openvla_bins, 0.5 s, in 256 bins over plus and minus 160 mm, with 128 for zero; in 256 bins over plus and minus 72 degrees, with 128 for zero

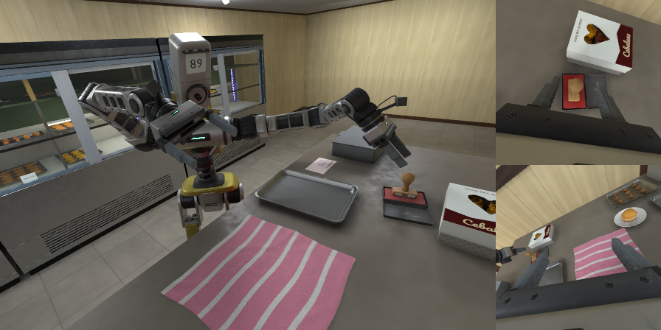R -72 -41 482, 79 51 -33, -61 58 -54, 110. L 439 -21 664, 61 79 -9, -61 40 -69, 64. Camera 445, -8 -89 -44

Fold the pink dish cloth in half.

113 152 130 120 118 147 255 128 128 128 128 128 128 147
